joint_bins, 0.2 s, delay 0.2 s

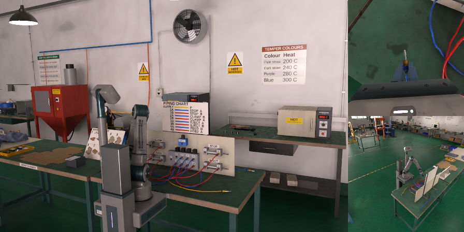R joints -14 14 37 137 -84 16 94, 373 306 899, 42 28 -86, 55 -84 0, 13. Torso joints 455. Base. Camera -1316 -1062 1625, 85 50 -16, 50 -87 -3

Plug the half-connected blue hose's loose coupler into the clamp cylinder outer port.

134 128 134 105 164 154 110 1 128 128 128 128
